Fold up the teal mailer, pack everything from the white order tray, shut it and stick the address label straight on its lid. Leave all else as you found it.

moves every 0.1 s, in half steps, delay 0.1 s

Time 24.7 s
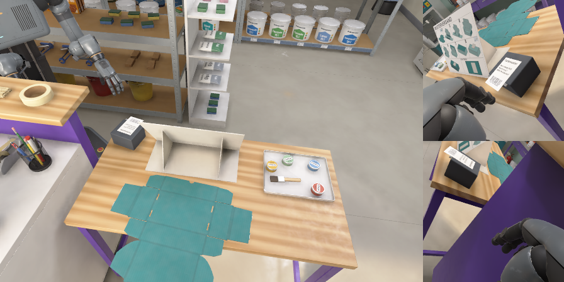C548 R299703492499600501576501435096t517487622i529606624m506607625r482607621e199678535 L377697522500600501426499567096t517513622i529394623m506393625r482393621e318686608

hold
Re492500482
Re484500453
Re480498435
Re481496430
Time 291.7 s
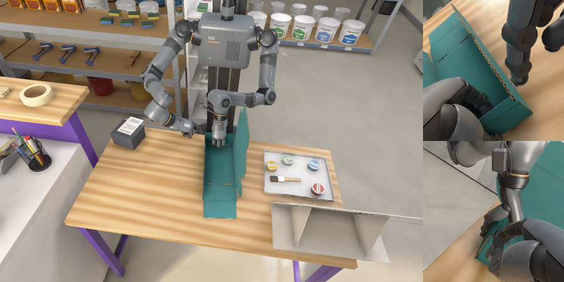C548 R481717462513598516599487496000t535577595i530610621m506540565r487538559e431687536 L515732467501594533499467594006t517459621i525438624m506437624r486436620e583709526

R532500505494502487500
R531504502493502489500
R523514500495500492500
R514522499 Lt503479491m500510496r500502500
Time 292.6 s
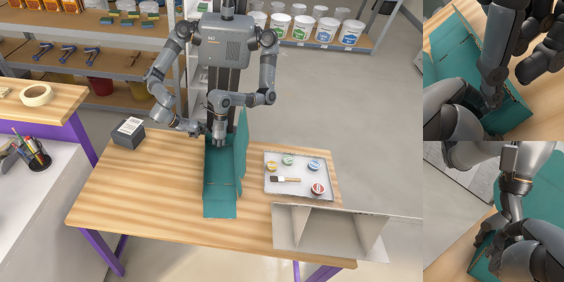C548 R489719463523597510597478496000t535577595i530610621m506540565r487538559e433692539 L515732467501594533499467594006t516460621i525439624m506437623r486437620e583709526

L500506500t502486495i499512496m500508497
R500500500 L499508502t502486495i499511496m500507497
Lt502486495i500510497m500506497
Lt502487495i500509497
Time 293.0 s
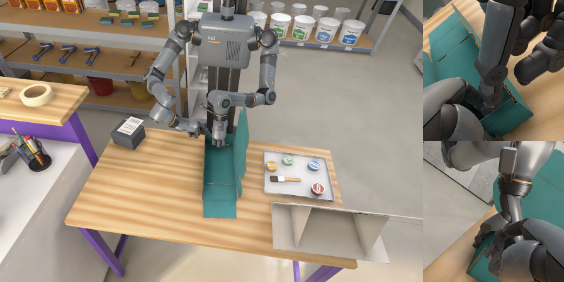C548 R489719463523597510597478496000t535577595i530610621m506540565r487538559e433692539 L515733466501594533499467594006t516461622i525440623m506439623r486438620e583709526

Li500508497r500499500
Lt502487496m500505498
Lt502488496i500507498r500501500
R500502500 Li500507498r500501500
R500506500 Li500507498
R500510500 Li500507498
R500510500
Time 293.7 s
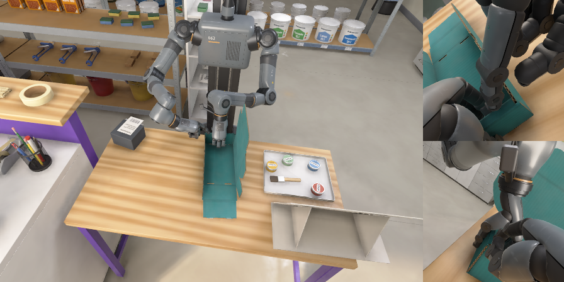C548 R489720463523597510597478496000t535577595i530610621m506540565r487538559e433692539 L515733466501594533499467594006t516462622i525440623m506439623r486438620e583709526

R499508502
R499508502i500499500
R499508502i500498501
Ri500497501
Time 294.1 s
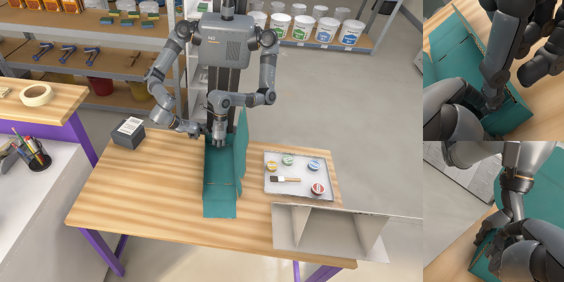C548 R489722463523597510597477496000t535577595i530613620m506540565r487538559e433693540 L515733467501594533499467594006t516462622i525440624m506439623r486438620e583709526

Ri500496502
Ri499495502
R502504501
R501502503i499494502
R501498503
R499496502500500504500
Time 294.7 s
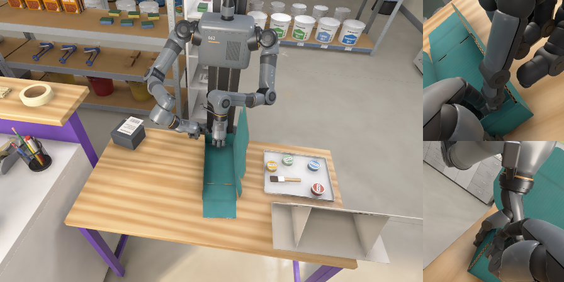C548 R489721463524597510597476495000t535577595i530611620m506540565r487538559e433693540 L515733467501594533500467594006t516462622i525440624m506439623r486438620e583709526

R498494503i500495502
R497494505500498504500
R499494506500498504500
R500500504500498504500i500498501
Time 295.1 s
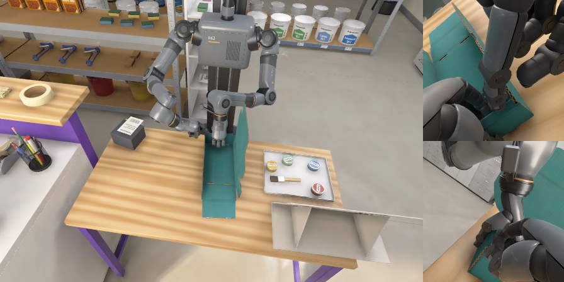C548 R489720464521597510598479495000t535577595i529608621m506540565r487538559e432692540 L515733467501594533500467594006t516462622i525440624m506439623r486438620e583709526

R501506503i500499500
R501512503i500499500
R501516503i500499500
R502518501
